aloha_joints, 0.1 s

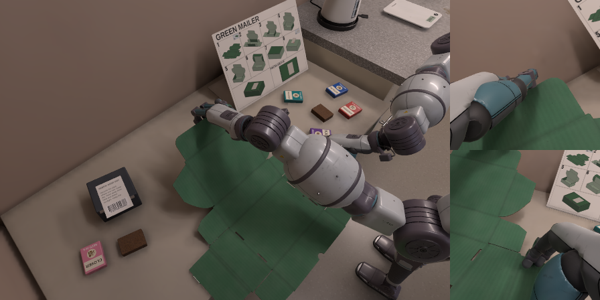R joints 58 8 -95 103 4 -79 111, 466 296 826, 6 37 -93, 100 -3 5, 87, tips 24 7 155, 30 106 156, 7 123 154. L joints 28 20 17 93 25 -62 -12, 757 508 943, 31 3 -95, -95 -8 -31, 0, tips 83 -118 99, 33 -102 130, 7 -105 138. Torso joints 554. Base. Camera 353 897 1628, 40 -43 -81, -72 -69 0
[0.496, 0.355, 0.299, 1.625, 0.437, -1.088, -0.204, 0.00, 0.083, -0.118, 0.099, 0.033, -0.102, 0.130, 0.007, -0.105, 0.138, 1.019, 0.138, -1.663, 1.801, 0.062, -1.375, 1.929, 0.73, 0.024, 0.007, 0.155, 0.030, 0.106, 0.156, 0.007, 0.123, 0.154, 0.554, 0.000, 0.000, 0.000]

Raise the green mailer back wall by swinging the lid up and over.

[0.444, 0.361, 0.343, 1.775, 0.436, -1.150, -0.153, 0.00, 0.084, -0.118, 0.099, 0.033, -0.100, 0.130, 0.007, -0.105, 0.138, 1.013, 0.137, -1.665, 1.788, 0.063, -1.365, 1.933, 0.59, 0.022, 0.016, 0.155, 0.030, 0.107, 0.156, 0.006, 0.113, 0.155, 0.553, 0.000, 0.000, 0.000]
